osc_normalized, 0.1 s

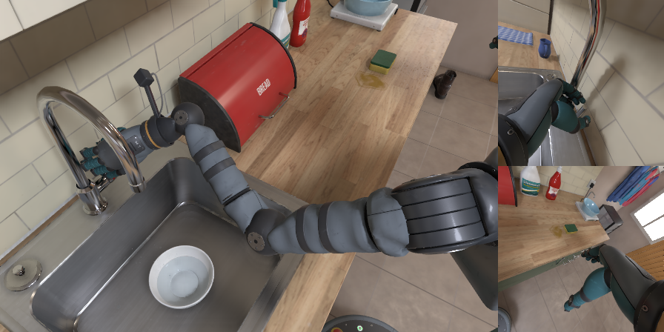R 384 -219 1192, 0 0 -100, 98 -18 -1, 96, tips 15 -12 123, 21 106 124, 4 106 125, -13 107 122, -28 104 102. L 452 654 1050, 63 55 -54, 66 -75 0, 31, tips 15 -25 124, 21 -68 126, 4 -73 125, -12 -69 122, -28 -71 109. Camera -114 477 1582, 63 -17 -76, -24 -97 2

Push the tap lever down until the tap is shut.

[0.000, 0.000, 0.000, 0.000, 0.000, 0.000, -1.00, 0.000, 0.000, 0.000, 0.000, 0.000, 0.000, 0.000, 0.000, 0.000, 0.000, 0.000, 0.000, 0.000, 0.000, 0.000, -0.030, -0.030, 0.005, 0.000, 0.000, 0.000, 0.40, 0.000, 0.000, 0.000, 0.000, 0.000, 0.000, 0.000, 0.011, 0.000, 0.000, 0.000, 0.000, 0.000, 0.000, 0.000]
